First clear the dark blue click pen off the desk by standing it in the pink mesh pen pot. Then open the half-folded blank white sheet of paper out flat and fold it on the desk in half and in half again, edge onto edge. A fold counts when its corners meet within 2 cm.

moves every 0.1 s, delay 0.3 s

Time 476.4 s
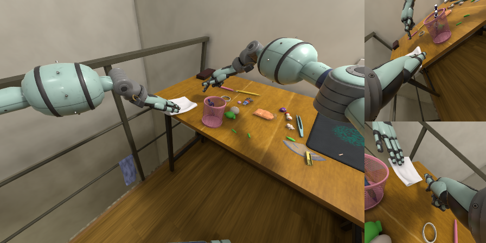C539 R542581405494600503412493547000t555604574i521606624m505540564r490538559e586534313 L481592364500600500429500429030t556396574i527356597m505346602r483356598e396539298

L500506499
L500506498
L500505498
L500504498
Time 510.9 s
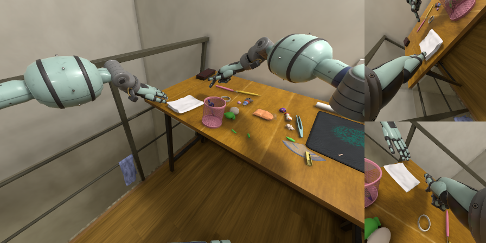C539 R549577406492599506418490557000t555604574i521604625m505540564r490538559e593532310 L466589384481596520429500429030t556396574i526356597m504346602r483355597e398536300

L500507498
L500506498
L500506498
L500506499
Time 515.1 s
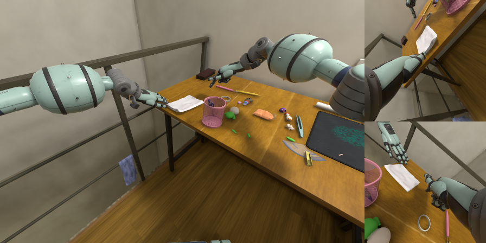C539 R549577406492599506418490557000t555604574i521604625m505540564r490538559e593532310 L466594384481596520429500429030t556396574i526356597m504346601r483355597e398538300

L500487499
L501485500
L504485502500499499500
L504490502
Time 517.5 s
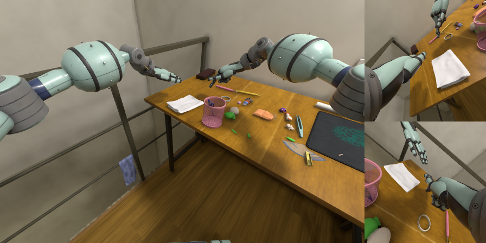C539 R549577406492599506418490557000t555604574i521604625m505540564r490538559e593532310 L485576403505599512435512425030t556396574i526356597m504346602r483355597e422538310

L501498498
hold
hold
hold
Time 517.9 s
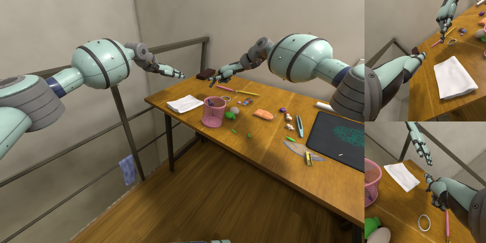C539 R549577406492599506418490557000t555604574i521604625m505540564r490538559e593532310 L489575405509599510436513424030t556396574i526356597m504346602r483355597e426538311

R501493495t500501499i504528484m500506537r500504536 L498495496
R503485495t501500500i506537475m499549562r496545562 L495489493
R506474494t501500500i505532476m499608538r492602539 L490480490e498493498
R507466492t500500501m499602506r492598508 L486473486e492489496
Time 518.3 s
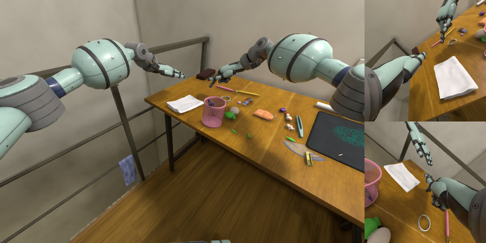C539 R549576406492599506418490557000t555604574i521610622m505538571r491535566e593532310 L488575405509599510436513424030t556396574i526356597m504346602r483355597e425538311

R509460491i501505494m500560481r498558482 L483469484
R511459490i501504496r500515489 L482469483
R515462486m500509491r500508492 L479472481
R521465480t501499501r500506495 L475477477
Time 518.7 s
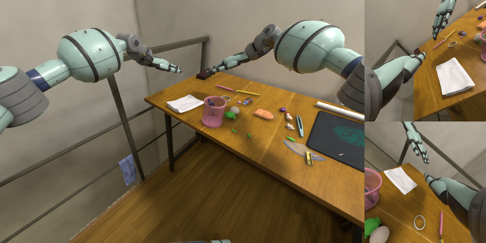C539 R552563405492599506418490557022t556604574i526639602m504644611r482636606e593526309 L483565401509599511436514424030t556396574i526356597m504346602r483355597e418532309

R528467475i500503496r500504496 L471481473
R532469472t500500499r500502498 L468484471500500499500
R532471471t499501499i500503496 L466486470e470499482
R530474473 L466486470
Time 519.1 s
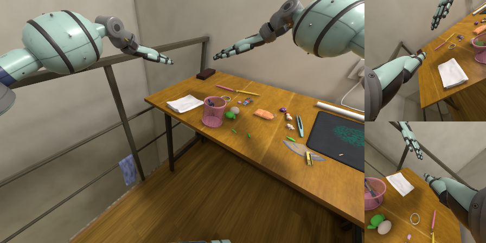C539 R560549398492599506418490557029t556603575i527642599m504653602r483644599e600519303 L473555393509599511436514424030t556396574i526356597m504346602r483355597e406528303

R523480479 L467486469
R515487485 L467488470
R507494492i500502498 L467488471
Rt501500500 L470488474
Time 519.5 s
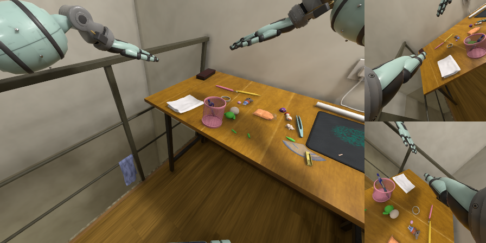C539 R572538389492599506418490557028t555604574i527642598m504653602r482644598e611515295 L459550381509599511436515424030t556396574i526356597m504346602r483355597e391527293

R500500498i500502497 L478490479
Rt501499500i500502498 L486493486
Ri500500499 L494497492
Rt499500500i500499501
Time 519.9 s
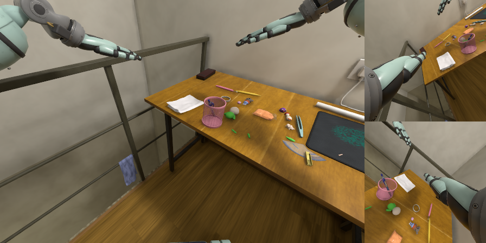C539 R574537387492600506418490557029t556604574i527644597m504653602r482644598e612515294 L447545371509599511437515424030t556396574i526356597m504346602r483355597e381528283

hold
hold
hold
hold
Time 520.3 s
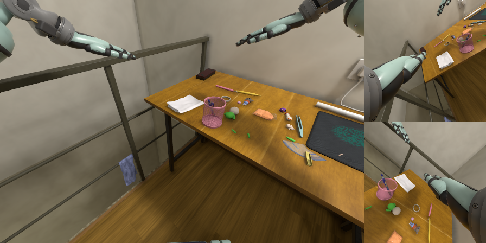C539 R574537387492600506418490557029t556604574i527644596m504653602r482644598e612515294 L445545369509599511436514424030t556396574i526356597m504346602r483355597e379528282

hold
hold
hold
hold
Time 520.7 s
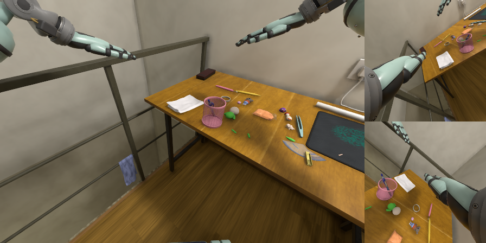C539 R574537387492600506418490557029t555604574i527644597m504653602r482644598e612515294 L445545369509599511436514424030t556396574i526356597m504346602r483355597e379528282

hold
hold
hold
hold
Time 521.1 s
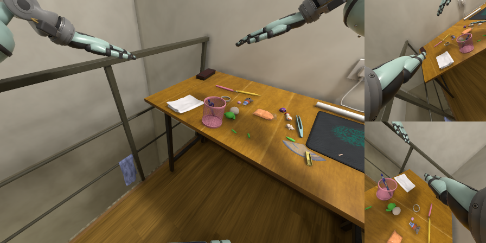C539 R574537387492600506418490557029t555604574i527644597m504653602r482644598e612515294 L445545369509599511436514424030t556396574i526356597m504346602r483355597e379528282

done
